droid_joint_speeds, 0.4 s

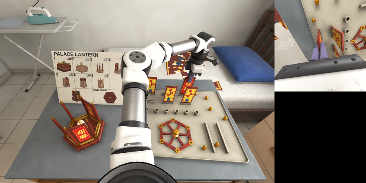R joints -7 98 97 68 80 86 33, 808 -289 142, 0 0 -100, -100 6 0, 4. Torso joints 634. Base. Head 0 47. Camera 250 0 646, 68 0 -73, 0 -100 0

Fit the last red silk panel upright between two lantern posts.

[-0.10, 0.24, -0.16, 0.07, -0.15, 0.21, -0.03, 1.00, 0.000, 0.000, 0.000, 0.000, 0.00, 0.00]
